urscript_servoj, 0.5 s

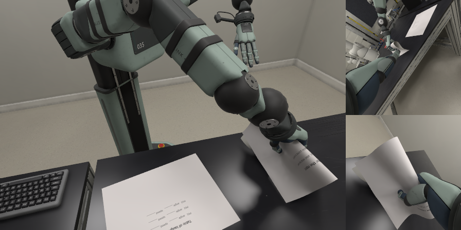R joints 113 0 -9 65 -43 -19 -33, 623 -112 869, 0 1 -100, 54 84 1, 0, tips 14 40 99, 17 50 103, 4 52 103, -10 55 102. L joints 133 64 57 131 46 -9 -73, 411 170 968, 0 0 -100, -58 81 -1, 23, tips 47 -87 62, 22 -121 81, 4 -125 91, -15 -122 82. Torso joints 691. Camera 627 -519 1258, -50 62 -60, 82 57 -9
servoj([1.9730, -0.0056, -0.1584, 1.1345, -0.7513, -0.3338, -0.5827]) # right
rq_move(255) # right
set_thumb([0.014, 0.040, 0.099]) # right
set_index([0.017, 0.050, 0.103]) # right
set_middle([0.004, 0.052, 0.103]) # right
set_ring([-0.010, 0.055, 0.102]) # right
servoj([2.3183, 1.1123, 0.9989, 2.2818, 0.8022, -0.1548, -1.2712]) # left
rq_move(182) # left
set_thumb([0.047, -0.087, 0.062]) # left
set_index([0.022, -0.121, 0.081]) # left
set_middle([0.004, -0.125, 0.091]) # left
set_ring([-0.015, -0.122, 0.082]) # left
set_torso([0.691])

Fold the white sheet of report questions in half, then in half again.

servoj([2.1044, -0.0685, -0.1630, 1.3056, -0.6468, -0.2572, -0.4658]) # right
set_thumb([0.016, 0.052, 0.094]) # right
set_index([0.017, 0.037, 0.099]) # right
set_middle([0.004, 0.046, 0.102]) # right
set_ring([-0.010, 0.047, 0.102]) # right
servoj([2.3189, 1.1142, 0.9986, 2.2831, 0.8026, -0.1544, -1.2718]) # left
set_index([0.023, -0.120, 0.082]) # left
set_middle([0.004, -0.125, 0.089]) # left
